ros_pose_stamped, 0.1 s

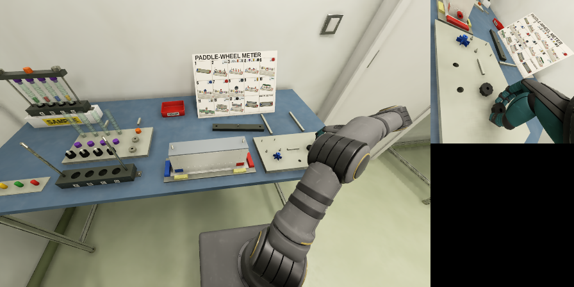R 408 -345 48, 0 0 -100, 85 53 0, 21, tips 14 22 104, 20 54 105, 5 58 105. Base. Head -7 47. Camera 19 148 530, 68 -8 -73, -12 -99 0
pose: {position: {x: 0.4079, y: -0.3447, z: 0.0480}, orientation: {x: -0.484, y: -0.875, z: 0.001, w: 0.001}}
gripper: {position: 0.0207}
thumb: {thumb_x: 0.0136, thumb_y: 0.0223, thumb_z: 0.1044}
index: {index_x: 0.0199, index_y: 0.0536, index_z: 0.1053}
middle: {middle_x: 0.0051, middle_y: 0.0576, middle_z: 0.1051}
base: {forward: 0.0000, left: 0.0000, turn_left: 0.000}
head: {pan: -0.119, tilt: 0.822}

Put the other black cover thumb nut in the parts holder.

pose: {position: {x: 0.4077, y: -0.3439, z: 0.0368}, orientation: {x: -0.485, y: -0.874, z: 0.002, w: 0.001}}
gripper: {position: 0.0060}
thumb: {thumb_x: 0.0144, thumb_y: 0.0401, thumb_z: 0.0992}
index: {index_x: 0.0187, index_y: 0.0463, index_z: 0.1032}
middle: {middle_x: 0.0054, middle_y: 0.0469, middle_z: 0.1009}
base: {forward: 0.0000, left: -0.0001, turn_left: 0.000}
